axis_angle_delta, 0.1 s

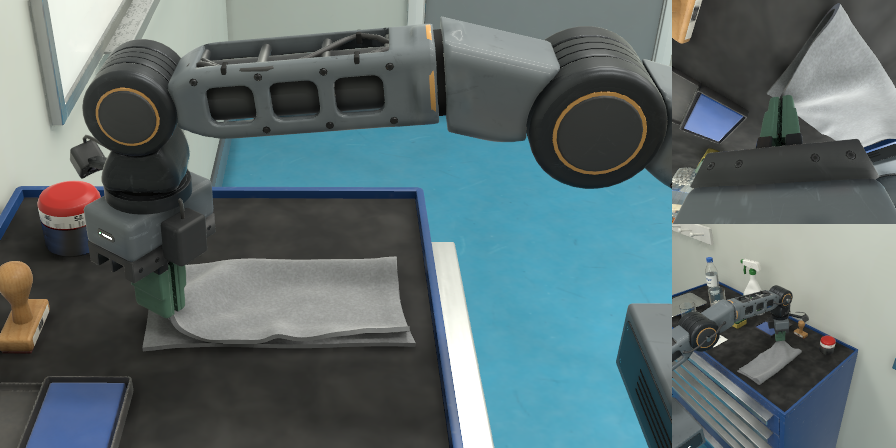R 91 640 941, 0 1 -100, 81 -59 0, 2. Camera -554 487 1424, 84 0 -54, 0 -100 0

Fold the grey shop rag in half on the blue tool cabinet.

position: -0.2 0.3 -1.1; rotation: 0.05 -0.03 -1.00 4.1; gripper: 2.1
